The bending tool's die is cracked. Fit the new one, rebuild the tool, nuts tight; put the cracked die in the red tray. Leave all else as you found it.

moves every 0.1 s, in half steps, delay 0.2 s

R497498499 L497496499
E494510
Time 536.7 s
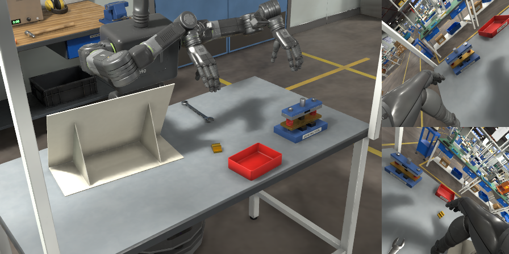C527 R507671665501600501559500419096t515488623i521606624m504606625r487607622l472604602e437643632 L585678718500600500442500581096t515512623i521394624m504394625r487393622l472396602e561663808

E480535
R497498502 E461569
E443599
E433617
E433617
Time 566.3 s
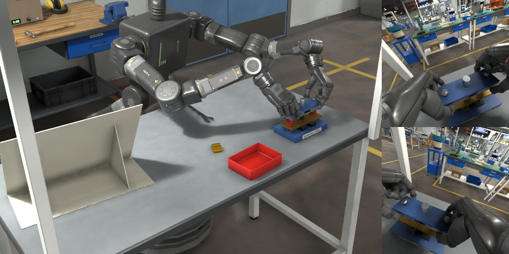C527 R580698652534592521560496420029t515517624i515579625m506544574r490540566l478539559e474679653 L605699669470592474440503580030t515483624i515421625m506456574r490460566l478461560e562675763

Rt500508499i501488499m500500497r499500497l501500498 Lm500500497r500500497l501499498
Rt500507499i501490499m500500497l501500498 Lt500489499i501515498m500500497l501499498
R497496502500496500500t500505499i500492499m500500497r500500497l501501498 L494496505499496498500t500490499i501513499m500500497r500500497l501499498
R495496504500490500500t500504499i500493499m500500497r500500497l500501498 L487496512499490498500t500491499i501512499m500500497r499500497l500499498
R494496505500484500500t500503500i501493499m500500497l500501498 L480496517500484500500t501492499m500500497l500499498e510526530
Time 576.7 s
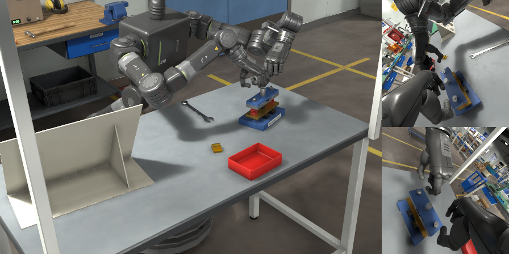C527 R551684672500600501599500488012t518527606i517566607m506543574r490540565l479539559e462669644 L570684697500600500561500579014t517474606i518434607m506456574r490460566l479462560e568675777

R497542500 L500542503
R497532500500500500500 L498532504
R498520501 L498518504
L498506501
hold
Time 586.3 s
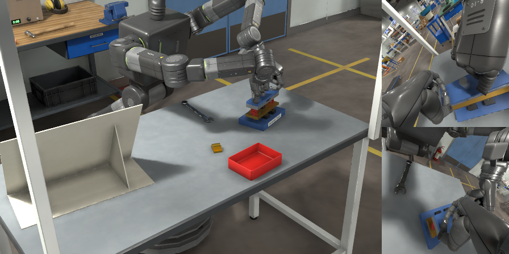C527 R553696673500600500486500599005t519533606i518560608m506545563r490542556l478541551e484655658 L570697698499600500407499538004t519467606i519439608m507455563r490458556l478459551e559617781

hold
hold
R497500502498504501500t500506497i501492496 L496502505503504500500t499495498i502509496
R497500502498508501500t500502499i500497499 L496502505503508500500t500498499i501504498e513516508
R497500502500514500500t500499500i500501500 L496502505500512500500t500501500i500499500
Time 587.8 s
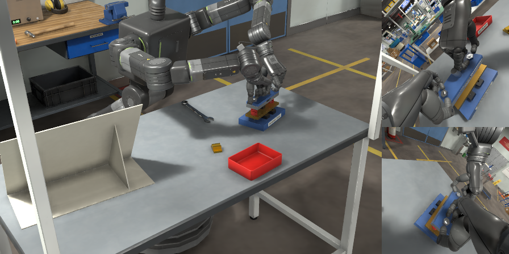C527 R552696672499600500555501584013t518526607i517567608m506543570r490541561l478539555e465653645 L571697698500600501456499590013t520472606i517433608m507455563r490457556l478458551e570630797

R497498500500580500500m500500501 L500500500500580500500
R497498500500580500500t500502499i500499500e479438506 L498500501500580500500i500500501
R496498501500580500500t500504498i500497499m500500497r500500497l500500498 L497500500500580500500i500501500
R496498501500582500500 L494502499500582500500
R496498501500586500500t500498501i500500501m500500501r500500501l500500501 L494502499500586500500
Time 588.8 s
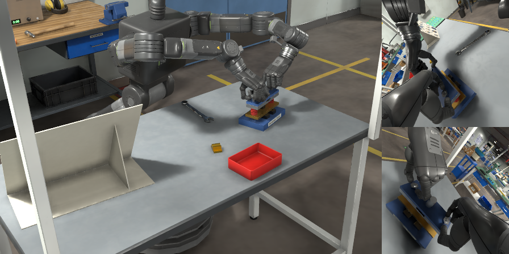C527 R550697673500600502589501454011t517528606i517566607m506543574r490541566l479539560e460630648 L571697697500600499585501553013t520472606i517433608m507455564r490457557l478458551e571655780

R495500504501586502500 L495498504502584499500
R496498505498544501500 L495496504502544499500i499499502
hold
Ri500499500
R500500503501500502500
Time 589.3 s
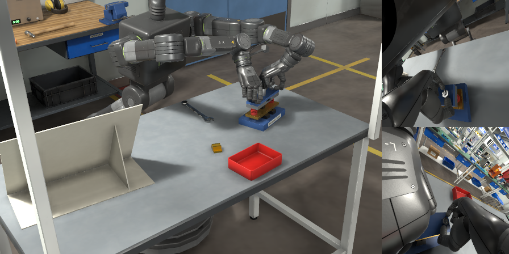C527 R550696673501600500532500405012t517528607i517567608m506543574r490541566l478539560e476635656 L570697697499600499598501480013t520472606i517433608m507455564r490457557l478458551e557654754

Ri500499499
hold
R500498503t500504500i500497500 Lt498497501i501504500m500501511r500503509l501502509
Rt500505500i500496501 L499500506t498496501i501506500
R501496502500490500500i500501501 L502502506502490499500i501506499r500502507e504494509
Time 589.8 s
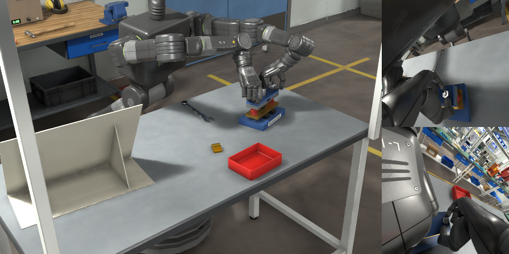C527 R550697673501600500531500405012t517527607i517566607m506543574r490541566l478539560e476635657 L570697697500600500598500479013t520472606i517433608m507455564r490457557l478458551e556653754

R503498500500452500500i500502500e465498474 L501502504502452499500t499502500i501506500
R502498499500412500500t501502500 L502500503499412498500t500498498i501504498m500500499
R500498500500390500500t501501500e419512443 L504500505499390498500t500491495i501508495m500500497r500500497l500500497
R502498499502386499500t501503498i501494498m500500499r500500499l500500499 L504500505497384500500t501485493i502513492
R500498497502392499500t501509495i502488495m500500497r500500497l501500497e432524459 L502500503498390501500t501488494m500500497r500500497e543492620
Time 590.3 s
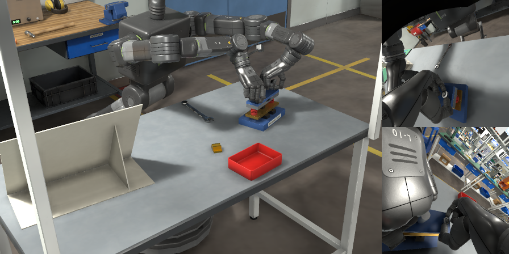C527 R550696673500600501559501419007t518532607i518566608m506543574r490541566l478539560e470635652 L570697697501600501600499509007t518470606i519440608m507456574r490460566l479461560e564652765

R502498496502400499500t501514491i503484492m500500497e447520470 L502500503497398502500t502486494i503515493m500500497r500500497l501499498
R500498497500408497500t500514492i502486493m500500497r500500497l501501497 L504500505498406501500t502487494i503514493m500500497r500500497l501499498
R502498499500412497500t499514492i502486493m500500497r500500497 L504500505497410500500m500500497r500500497l500500498e505452566
R503498498502414499500m500500497l500500498 L501500504497414500500t501489495i501512494m500500497r500500497l500500498
R503498498502416499500t499514493m500500497r500500497l500500498e512568493 L501500504498416501500t501490496i499511495m500500497l500500498
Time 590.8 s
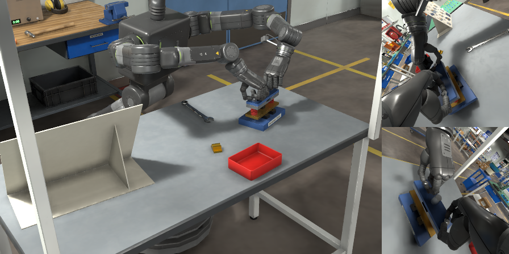C527 R551697673499600501600501496003t520534606i518561607m506543570r490541563l479540556e456640643 L571698698501600501554499584002t517466605i519441607m507456569r490460561l479460555e574649792

R503500498502420499500t499513493i502488493m500500497l500500498 L501500504498418501500t502491496m500500497r499499498l500499498
R502500499502424499500t499512493i502489494m500500497r500501497l500501498 L502500506498422501500i502510495m500500497l500499498
R503500500502422499500t498511494i502490495m500500497l500501498 L502500506499422498500t502493496i502509495m500499498
R503500500502420499500m500501498r500501498l500501498 L502500506500422500500t501493497i501509496r500499499l500499499e483462478
R503500500500420500500t498510495i502491495r500501498 L499500506500420500500i501509496m500499499e495496474
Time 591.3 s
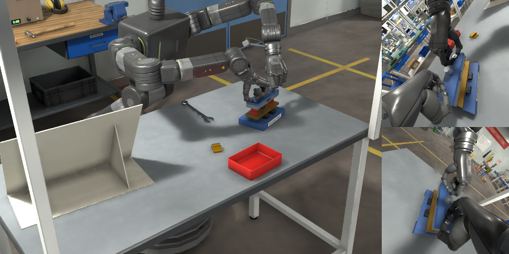C527 R551696673499600500578501562003t520534606i518561607m507543565r490541559l479540553e459653642 L571697698500600500486500599003t517466606i518440608m507456564r490459557l479459552e571633799

R504500502500414500500m500501499 L500500507500412500500r500498499e497508460
R502500503500398500500m500501499r500501499 L499502506499396498500
R504500505500388500500 L498502507499386498500t501494497
R502502506498388501500 L498500507499386498500e462482403
R502502506500404503500e597476615 L498500507502404499500
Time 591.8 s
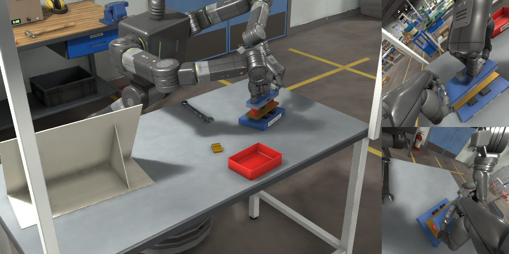C527 R552696673499600500514500599004t520534606i519561607m507545563r490542556l478541551e476657652 L571697698500600500422499563004t518466606i518440608m507455563r490457556l478458551e568629790

R500500507500444503500 L498500507502444499500
Rt499510495i502490495
R501498504500496500500t499511495
Ri501489495
hold
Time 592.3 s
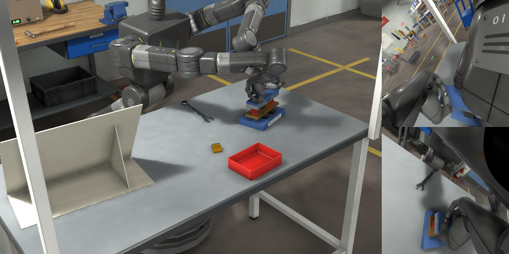C527 R553697673499600500453500588004t519534606i519561607m507545563r490542556l478541551e493654670 L570697699500600500400500504004t519467605i518440608m507455563r490457556l478458551e562626775

Rt499509496i501491496 Li501508496
R501498504497504500500t499504498i501496498 L499500506500502500500t500498499i501503499
R501498504497508500500t500499500i501500500 L499500506500506500500t500501500i500499500
R499498506500512500500t500499500i501501500 L499500506500510500500
R499498506500516500500t500498501i501502500 L500500503500516500500t500502501i500499500
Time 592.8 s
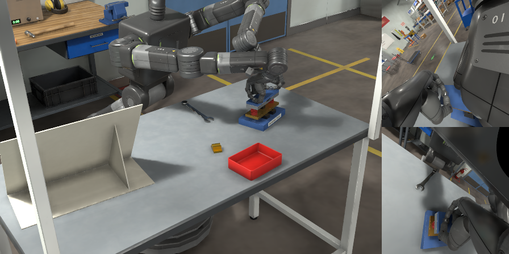C527 R553697673499600500453500588004t519534606i519561607m507545563r490542556l478541551e494654670 L570697699500600500400500504004t519467605i518440608m507455563r490457556l478458551e562626775

R500498503500546500500t500498500i500503500 L500500503500548500500t500503501i500498500
R498500501500584500500t500497501e423510415 L500500503500586500500t499505500i499495500m500500501e530510573
R496500498500608500500t500497500 L500500500500610500500t499505501i499494501m500501505r500500503l500500503
R493498498500616500500t500497501 L499500498498616501500t498505501i499494501m500502507r500501504l501502505
R494498499502606499500t500498500e400496430 L499500498498606501500t498503500i499496501m500502507r500502507l501503504e527536572
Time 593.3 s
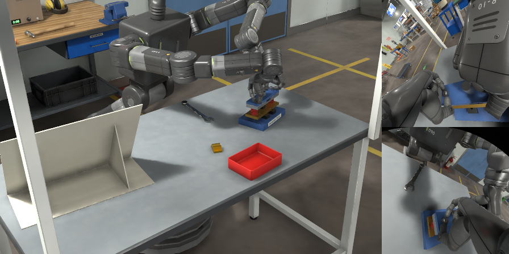C527 R553697673499600499484501599009t519531606i519565607m507545563r490542556l478541551e485655660 L571698699500600501407500536010t519471606i518437607m507455563r490457556l478458551e565627783

R497498500503594498500t500499499 L500500500498594501500m500500506l500502504
R497498500502586499500 L500500500498586501500t499500500m499499505r500501505l500501504
R499498498500584497500m500500501r500499501l500500501e445460477 L499500498497584500500t500496499i500503499m500499502r500501502l500500502
R500500500499580498500 L502500499497582500500t501493498i501506498m500500497r500500498l500499499
R500498500500580500500t500501500i500501500r500500501e468438497 L500500500498580501500t501491498i501508498l501500497
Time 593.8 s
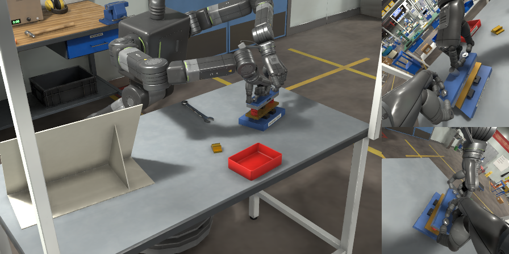C527 R552696672499600501566501575011t519528606i520564607m507545563r490543556l478541551e462653643 L571697699500600501468499595016t517475606i517432607m506457573r490459564l479461558e571635799

R497496500500582500500t499500500i499501500m500499505r500498503l500500502 L498498501498582501500m500500497r500500497l501499497
R496496501500582500500 L496496501500582500500t500504502i500497502m500500502r500500502l500500502
R494498502500584500500m500499504 L497496500500586500500t499507502i499496502m500500502r500500502l500501503
R494498502500586500500t499500501m500499504r500500502l500500502 L497496500500588500500i499496502m500500504r500500502
R496498501500592500500i499501501m500500504r500501505l501498504 L497498500500590500500t500502500r500500502l500500501
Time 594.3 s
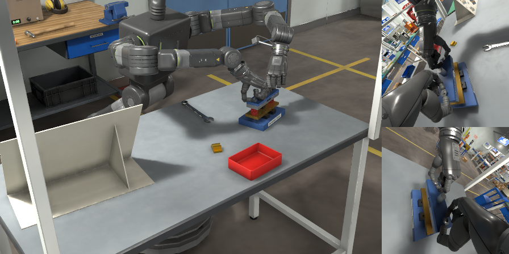C527 R551697672499600501599501514011t518528606i518566607m507544567r490540559l478541553e454638643 L571698698500600501538499593006t518468605i518436606m506456571r490460563l479460556e574649796

R498498501500602500500m500500504r500500505l501498505e554518519 L496500498500600500500l500500501e469510393
R498498501500610500500t500499500r500501503 L496500498502608499500
R497500502500612500500m500500502r500500502 L496500498500612497500
R495498504498612501500 L496502501500612497500
R495498506498582501500e563492550 L495500504502580499500e428488394
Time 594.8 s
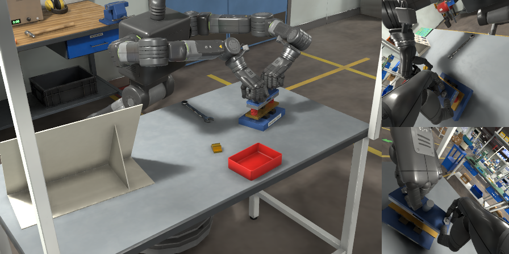C527 R550697673500600502577501436012t517528607i518566607m506543573r490540565l479539559e464635648 L571697698500600500594500534014t517473606i517433608m506457574r490460566l479461560e569654774

R496500505498538501500 L497500502503538498500i500500501
Li500500501
R500500503501502502500
L501500504
hold
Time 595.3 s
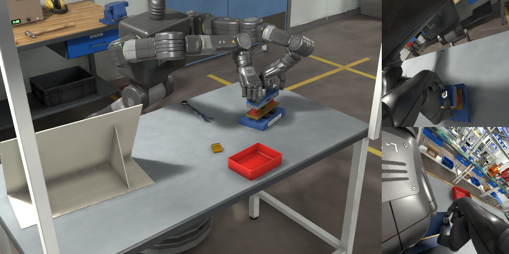C527 R550697673501600500532500405013t518527606i517567608m506543574r490540566l479539559e476633657 L570697697499600500598501479013t517473606i517433608m506457574r490460566l479461560e556653754

hold
hold
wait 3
Rt500504500 L501498502t500496500i500504500
R498500501500492500500t500505500 L504498502499492498500t500495500i500505500
R500502500500456500500 L504498502499456498500i500505500e539496551
